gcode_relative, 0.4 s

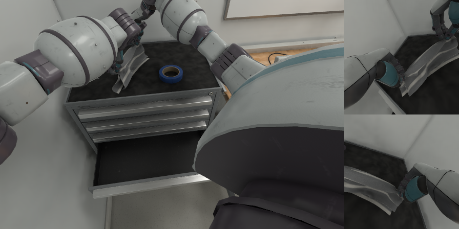R 772 -651 1049, 2 0 -100, 97 25 2, 0, tips 22 55 150, 29 70 154, 6 65 152. L 683 -437 1047, 4 -5 -100, -99 -12 -3, 0, tips 25 -57 150, 30 -74 156, 5 -63 152. Camera 107 -61 1517, 38 -52 -77, -80 -60 0

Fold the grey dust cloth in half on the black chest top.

T1 G91 G1 X1.3 Y-0.1 Z-1.0
T2 G91 G1 X0.2 Y-0.1 Z-0.4
